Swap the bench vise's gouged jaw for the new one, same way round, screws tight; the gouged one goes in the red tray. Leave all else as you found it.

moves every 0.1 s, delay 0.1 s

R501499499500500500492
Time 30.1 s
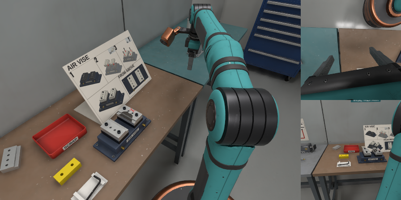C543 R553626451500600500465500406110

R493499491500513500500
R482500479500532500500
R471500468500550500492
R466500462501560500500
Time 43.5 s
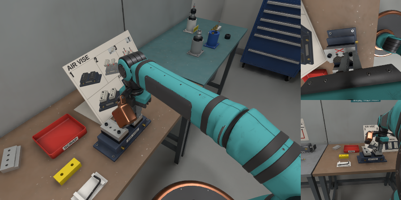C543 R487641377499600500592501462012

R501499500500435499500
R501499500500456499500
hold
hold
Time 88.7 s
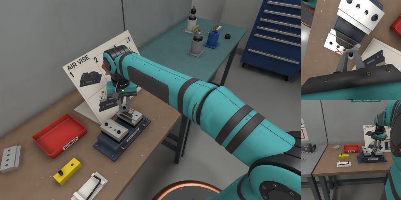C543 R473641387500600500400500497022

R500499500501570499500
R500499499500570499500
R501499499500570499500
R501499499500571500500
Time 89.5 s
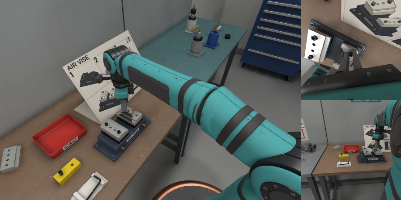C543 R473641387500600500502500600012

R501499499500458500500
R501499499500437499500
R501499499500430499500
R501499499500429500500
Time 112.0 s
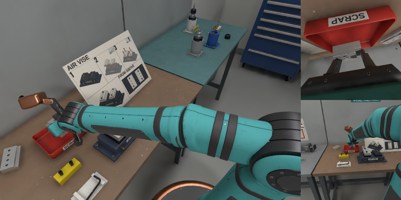C543 R405650370438567541445500417056

hold
R501497500
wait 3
R501510499
R501520499
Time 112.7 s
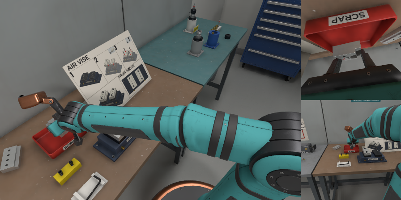C543 R405649371438567541445500417056

R501527499
R501525499
R502520499
R502515499
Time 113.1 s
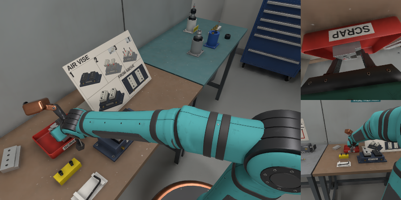C543 R405658371438567541445500417056

R501510500
R500506500500500500515
R501502500500500500514
hold
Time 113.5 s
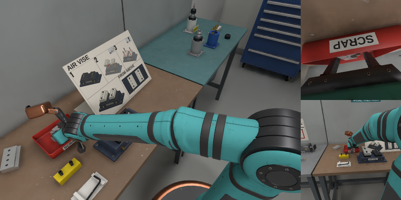C543 R405662371438567541445500417070

hold
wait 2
R500482499
R499465498500499500506
R492454493500494498500
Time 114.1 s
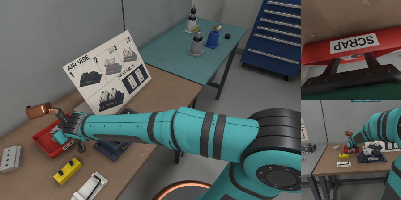C543 R405661371438567541445500417070

R483458485499486495516
R471468476499477492500
R462477468498470491510
R457485462498464492500
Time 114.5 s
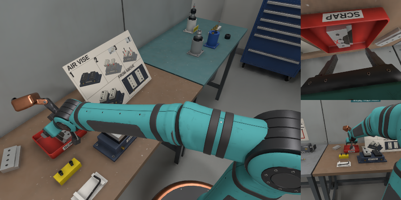C543 R401648367437570533455502411086

R454490460498461493509
R454495459498458495500
R454498459497457497505
R457505463497461499500
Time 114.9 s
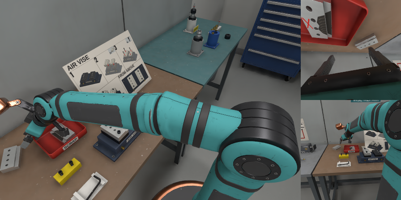C543 R386644354436577505496503400105

R461512467497468500500
R471514477498479501500
R484510487498489501500
hold
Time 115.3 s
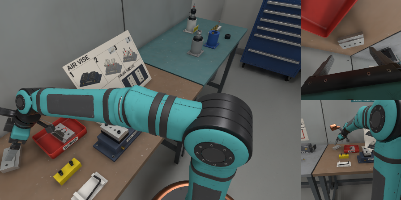C543 R372647343440577479534501406110

hold
hold
hold
hold
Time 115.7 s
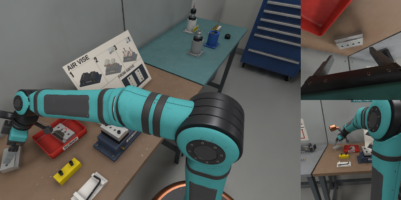C543 R371648342440577476537500407110

R496512497
R492525495
R489534494
R490532495
R493525496
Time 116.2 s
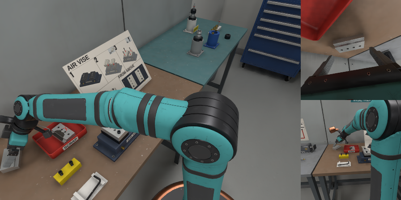C543 R369653341440577476537500407110

R495518497
R496512498
R498507499
R499503499
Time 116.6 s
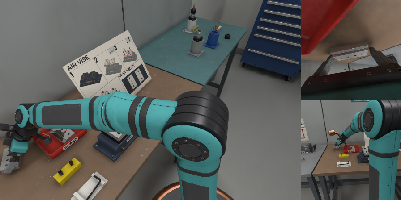C543 R366662340440577476537500407110

hold
hold
R501499500500500500460
R501499500500500500460
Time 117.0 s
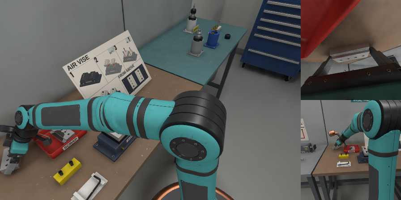C543 R366663340440577476537500407110

R501499500500500500460
R501498500500500500490
R501498500500500500490
R501498500500500500490
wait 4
R502485500
R505471501500501499500
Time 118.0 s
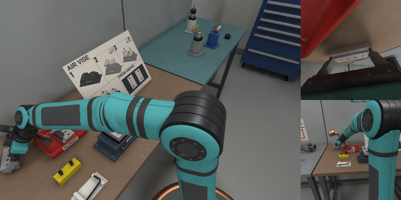C543 R366663340440577476537500407096

R516457505498508494500
R527454509496515490500
R526466509496515490500
R516480506
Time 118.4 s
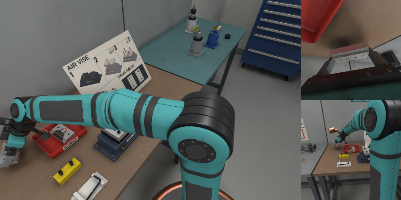C543 R370653341443579478531496405096

R506493503
hold
hold
hold
